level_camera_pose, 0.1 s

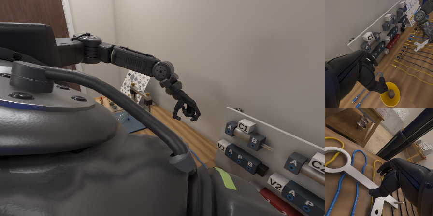R 279 549 83, 0 100 0, -98 0 -20, 49, tips 12 9 104, 18 70 105, 3 70 105, -11 69 102, -23 69 92. L 90 303 511, -8 94 -33, -99 -10 -4, 22, tips 13 -15 90, 14 -63 91, 5 -37 62, -8 -33 56, -18 -33 50. Base. Camera 590, 1 44 90, 100 -2 0
R570637271500600500402500480049t500500500i500500500m500500500r500500500l500500500 L522576378492594467401490496022t500500500i500500500m500500500r500500500l500500500 B500500500

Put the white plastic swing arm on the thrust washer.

R570637271500600500402500480036t501516499i500496500m500499500r500498500l501500500 Lt500501500l501500499
